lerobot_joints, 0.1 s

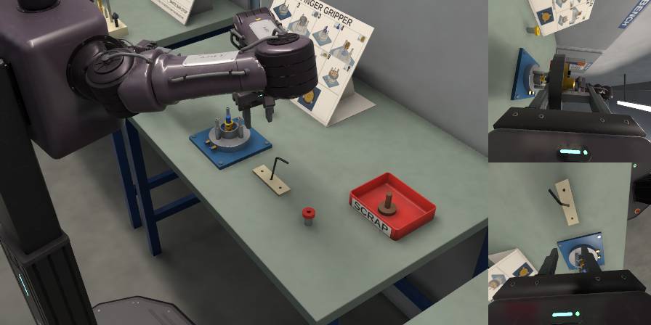R joints 109 55 -114 120 -66 1 -95, 445 -180 157, 14 16 -98, -92 38 -7, 45. L joints 71 74 -122 106 32 41 -23, 451 154 172, 35 -94 0, 1 0 100, 68. Torso joints 823. Base. Camera -347 -1036 963, 51 59 -63, 73 -68 -4
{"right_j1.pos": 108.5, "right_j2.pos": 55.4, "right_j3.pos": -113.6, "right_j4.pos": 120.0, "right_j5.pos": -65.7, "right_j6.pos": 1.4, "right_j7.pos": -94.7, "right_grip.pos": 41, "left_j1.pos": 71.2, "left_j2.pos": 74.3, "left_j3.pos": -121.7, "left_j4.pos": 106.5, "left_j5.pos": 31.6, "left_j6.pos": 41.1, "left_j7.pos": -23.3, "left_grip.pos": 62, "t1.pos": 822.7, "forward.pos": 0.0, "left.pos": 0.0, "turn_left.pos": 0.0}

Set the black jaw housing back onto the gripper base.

{"right_j1.pos": 109.7, "right_j2.pos": 60.5, "right_j3.pos": -117.1, "right_j4.pos": 115.5, "right_j5.pos": -68.4, "right_j6.pos": 7.6, "right_j7.pos": -122.7, "right_grip.pos": 41, "left_j1.pos": 68.8, "left_j2.pos": 68.8, "left_j3.pos": -120.1, "left_j4.pos": 108.0, "left_j5.pos": 32.9, "left_j6.pos": 35.6, "left_j7.pos": -25.1, "left_grip.pos": 25, "t1.pos": 823.0, "forward.pos": 0.0, "left.pos": 0.0, "turn_left.pos": 0.0}
